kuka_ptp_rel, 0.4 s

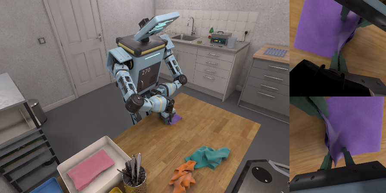R joints 76 26 -104 101 59 -67 -85, 357 -76 764, 1 7 -100, 19 98 7, 32. L joints 55 2 -95 101 32 -97 99, 251 -65 773, 17 4 -98, 2 -100 -3, 3. Torso joints 492. Base. Camera 923 -889 1651, -60 59 -54, 72 69 -4

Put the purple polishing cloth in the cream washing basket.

R: PTP_REL {A1 -0.03, A2 -0.04, A3 0.06, A4 0.02, A5 -0.01, A6 0.03, A7 0.08}
R: GRIP(37.1)
L: GRIP(1.3)
